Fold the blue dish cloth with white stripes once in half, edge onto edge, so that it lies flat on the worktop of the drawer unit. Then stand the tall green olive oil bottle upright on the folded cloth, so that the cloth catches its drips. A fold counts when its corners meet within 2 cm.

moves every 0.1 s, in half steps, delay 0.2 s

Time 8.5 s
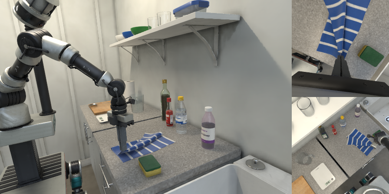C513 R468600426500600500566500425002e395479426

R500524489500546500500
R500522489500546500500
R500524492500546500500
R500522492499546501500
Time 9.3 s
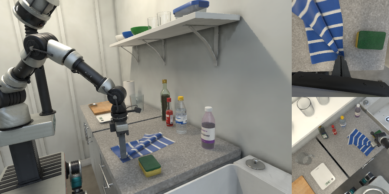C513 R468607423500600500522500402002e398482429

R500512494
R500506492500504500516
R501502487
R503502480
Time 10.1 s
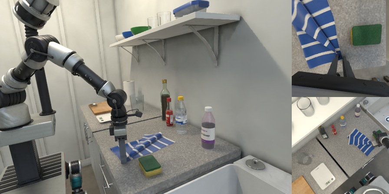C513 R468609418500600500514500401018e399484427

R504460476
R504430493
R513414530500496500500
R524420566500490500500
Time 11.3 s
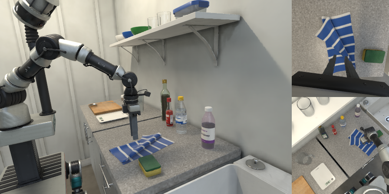C513 R482593450500600500531500405034e403483443

R548500637501480499500
R548502637501480499500
R545502631501482499500
R542500620500482500500
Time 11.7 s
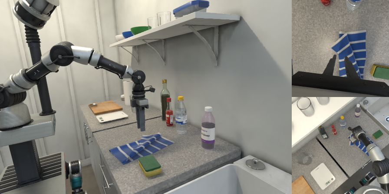C513 R489593472500600500542500409034e409491454

R535500593500486500500
R523500565
R513500535
R506500517500498497500
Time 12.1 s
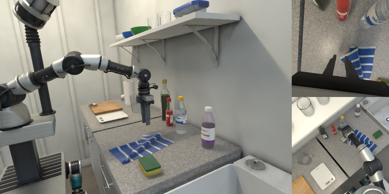C513 R495593489499600500549500413034e414502465

hold
hold
R500500500500500500500
hold
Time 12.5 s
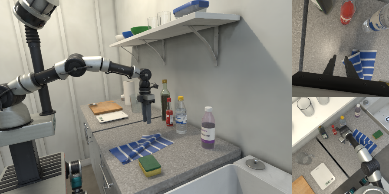C513 R496593491500600500550500413034e414502467

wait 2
R491516489500498500500
R481534476500496500500
R470554459500492500500
R464566451500492500500
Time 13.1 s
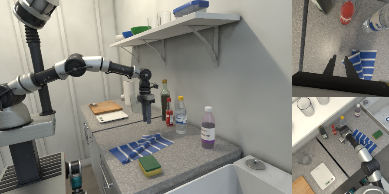C513 R495594490500600500550500414034e413501465

R469568458500492500500
R477564472
R489552486
R496542493
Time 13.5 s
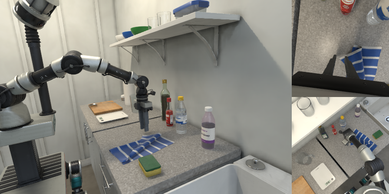C513 R490605483500600500554500416034e413499460

R501528493
R504516490500500500489
R507516487
R508516483500500503478
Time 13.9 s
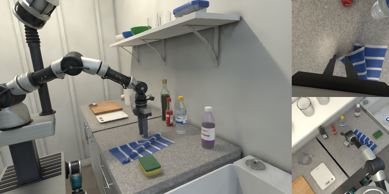C513 R490609482501600500555499416034e414500460

R506516486
R506516486501500501494
R506516486501500501494
R504514490
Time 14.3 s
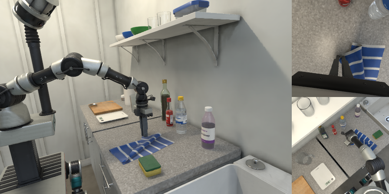C513 R491609480501600499555499416004e414502459

R503498491499494499500
R503474491499488493500
R507438487497480486500
R515404479496472479500
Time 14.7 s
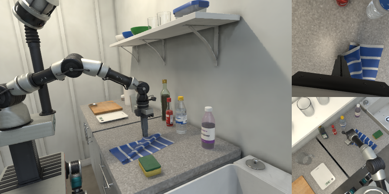C513 R492609478501600500556500417002e414501458

R531394463496466476500
R545402449494464475500
R562424435494462475500
R574448427494462472500
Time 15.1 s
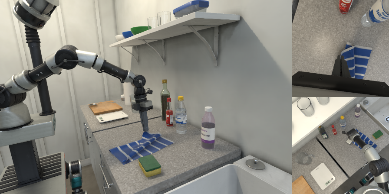C513 R495595474512599499568491427002e408489453

R587480426494460472500
R594510433494462472500
R592538441496464473500
R582554451494466475500
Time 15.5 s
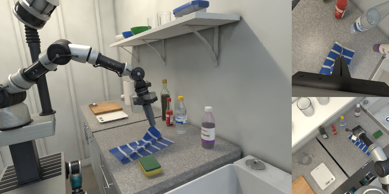C513 R507587463527596500580477444002e408489446

R561554464496474479500
R541544479498482484500
R521526490499490490500
R510512496
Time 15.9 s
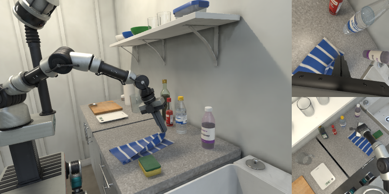C513 R520595456539592504585466460002e411499441

hold
hold
hold
hold
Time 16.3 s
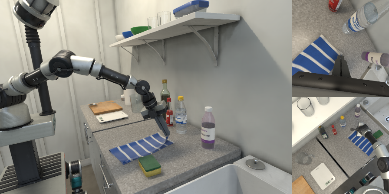C513 R522598455542591505585463462002e411500440

R507512499501498499500
R514526497500496497500
R518540496499494496500
R518546496499492496500
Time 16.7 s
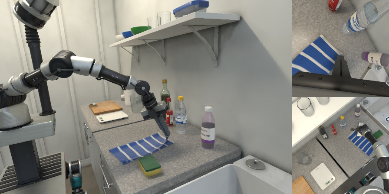C513 R523599455542591505585463463002e412502440

R516542498500492494500
R513534496
R508520497
R508508497499500499516
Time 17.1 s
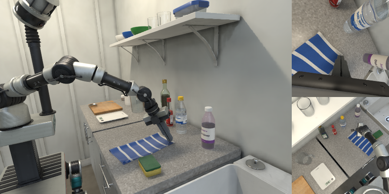C513 R525606454544590507586460467002e414507439

R513498496
R517494494
R524498493
R530500490
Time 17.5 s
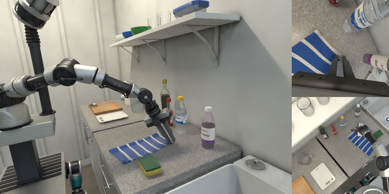C513 R527607453545589506585460467018e415510439

R534498491
R532490490501500499516
R523462494
R511432497504502499540
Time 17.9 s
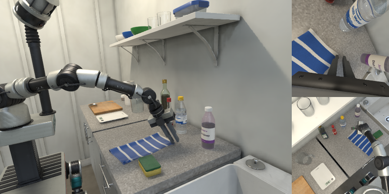C513 R532606452544589506585460467019e417517441

R501402513510508496536
R496388527520516494500
R492392542528522491500
R490402552534524491500
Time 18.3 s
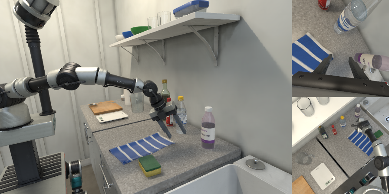C513 R533593453547588509583460462070e415510440

R490416552535524490500
R490426547534524491500
R492442537527518493500
R495458525518514496500
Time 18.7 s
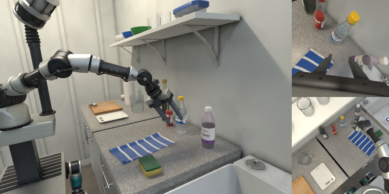C513 R532578461553583518574464443070e410497437

R496478516
R499490507506504500500
hold
hold
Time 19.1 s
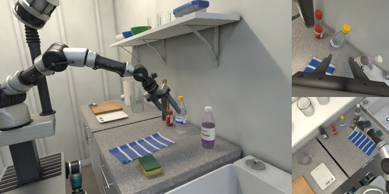C513 R531573465556580521570468436070e407493436

hold
R490506490500506503464
R477512478501514507500
R453524456504526516500
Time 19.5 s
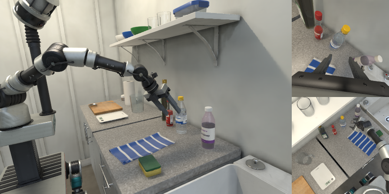C513 R531573464556580521570469435062e407493436

R430534437506538523500
R413542423507548530500
R403544416507554532500
R400546413506556534500
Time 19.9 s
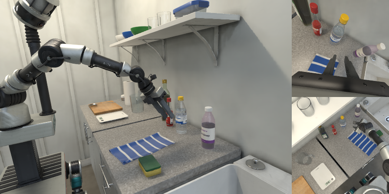C513 R522577456550585514559478423034e404486436

R396548412506558534500
R396548412507558535500
R395548413507558535500
R396546414507558535500
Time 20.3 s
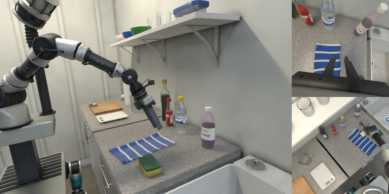C513 R505585441536593504534490407034e400480437

R395546416507556535500
R396544417507556532500
R399542420507554532500
R409538430507548530500
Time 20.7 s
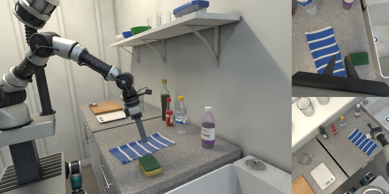C513 R488593427518598499504498400034e399480435

R423534441506542525500
R443524455503532520500
R462516471501522513500
R479508485
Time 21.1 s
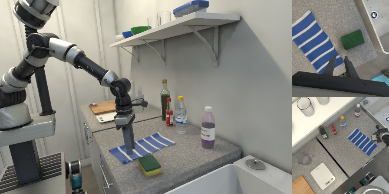C513 R475598417504600500479500402034e399481431

hold
hold
hold
hold
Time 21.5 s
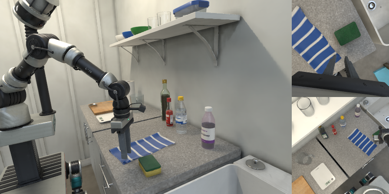C513 R472600415501600500474500404034e399482431

R494508500
R487520501
R479534502
R473542502
R475544497501500501500
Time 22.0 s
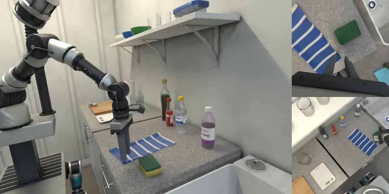C513 R471602415501600500474500403034e399482431

R484540493
R491528486
R496516482
R497506477
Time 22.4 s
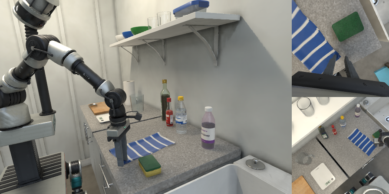C513 R467609414500600500474500403034e400483429

R500504475
R500506477
R500510480
R497510486
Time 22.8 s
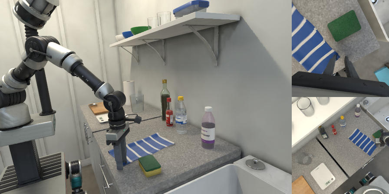C513 R467609410500600501474501403034e399485427

R497506492
R499488496
R500464500
R509432511
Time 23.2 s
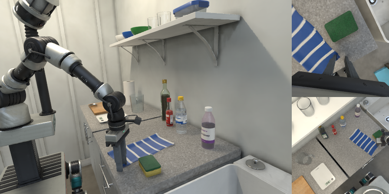C513 R467609409500600501474501403034e399485426

R517410525
R519418530
R516440524
R509466514
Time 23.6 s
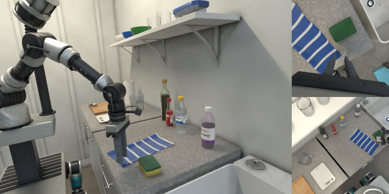C513 R469597411500600500474500403034e397479429

hold
hold
hold
hold
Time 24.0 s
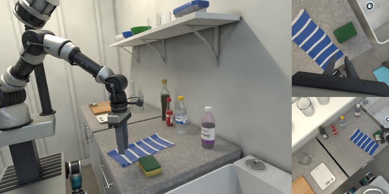C513 R470593413500600500474500403034e396478430

R518502513499498496500
R540504525499494493500
R574508548499490487500
R601510563497486483500
R619512576496484479500
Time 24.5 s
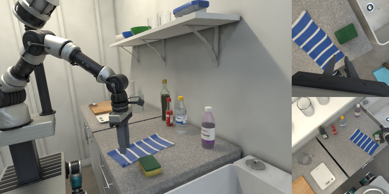C513 R474593416502600500476500403034e398480432

R625512581496484476500
R626512583497482475500
R628510581497482475500
R629510583498482476500
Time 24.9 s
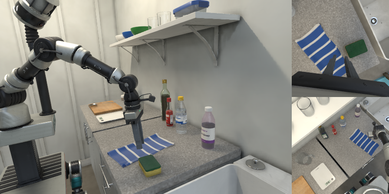C513 R493595428513599499484501401034e405488438

R628510581498484476500
R622510578497484477500
R612510571497486477500
R589508557497488483500
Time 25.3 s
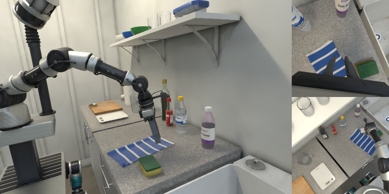C513 R513597441526597500494501400034e413501445

R562506539499492487500
R535502521500494492500
R516500510500498494500
hold
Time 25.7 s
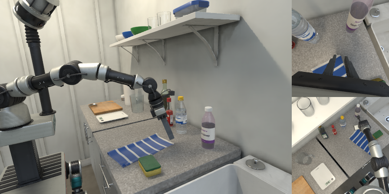C513 R527598450534594500501500400034e417513450

hold
hold
R503504489
R503512475
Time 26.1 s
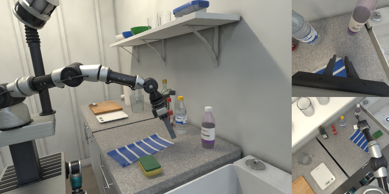C513 R528598451536593500501500400034e417513450

R504522450
R504532434
R502538435
R501542448
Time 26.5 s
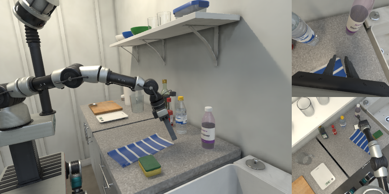C513 R529600446536593500501500400034e417516447

R501542470
R500538489
R496526504
R492514517
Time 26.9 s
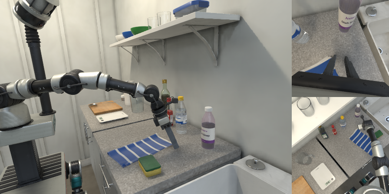C513 R529607438536593501501500400034e418523444

R489506523
R486506528
R486506528
R487504524
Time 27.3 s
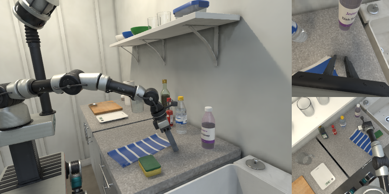C513 R528609440536593500501500400034e417519445

R492494517
R497480511
R502458521
R503438534
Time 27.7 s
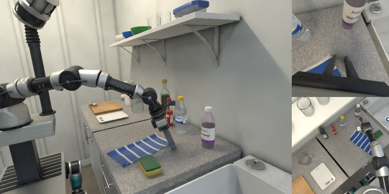C513 R526608443536593500501500400034e417515446

R502438549
R500448554
R500464545
R500476534
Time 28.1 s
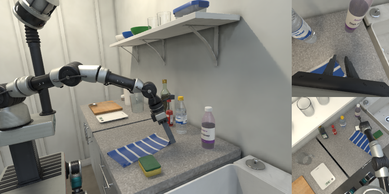C513 R527600449536593500501500400034e416510449

R500486520
hold
hold
hold
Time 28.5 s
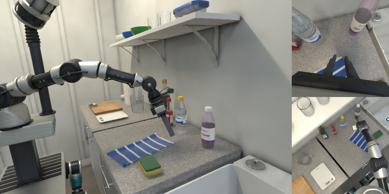C513 R527596454536593500501500400034e416508451

hold
R499490518501496496536
R495476540503494491500
R489456574504490484500
R484440602504486479500
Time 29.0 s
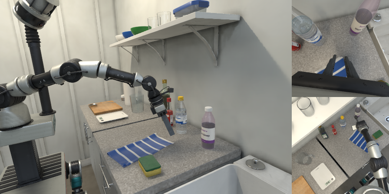C513 R527595456537593501502500400055e415505452

R480430620504484476500
R478424627504484473500
R478422630505482475500
R478422627505482475500
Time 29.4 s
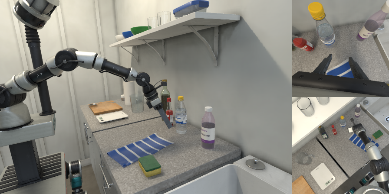C513 R524584474549587507511502401070e408489457

R480422629507482473500
R478424630507482473500
R478422630507482473500
R477422632505482475500
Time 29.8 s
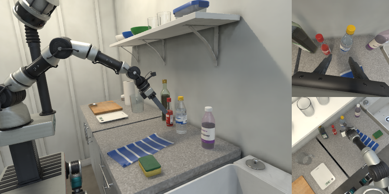C513 R521573493559579514520503402070e401478463

R477422632504482473500
R478422630505484472500
R478426625505484475500
R479432612506486477500
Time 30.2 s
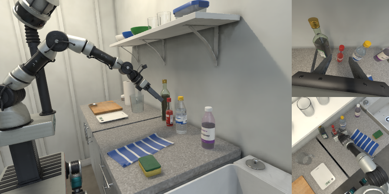C513 R517560514568569523530502405070e393471472

R484446588504488482500
R489462562503492486500
R493478535
hold
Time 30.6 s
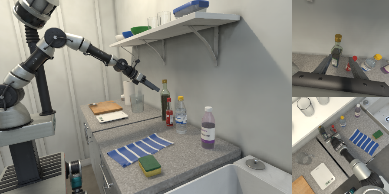C513 R514549532575559530537500407070e388468480

hold
hold
hold
R518504507
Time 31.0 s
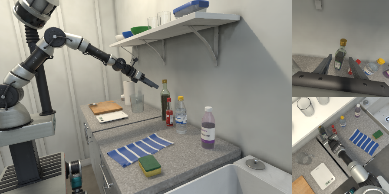C513 R513547535576557531538500408070e387467481

R537510514
R564518524
R582522533
R592524538
R594526536
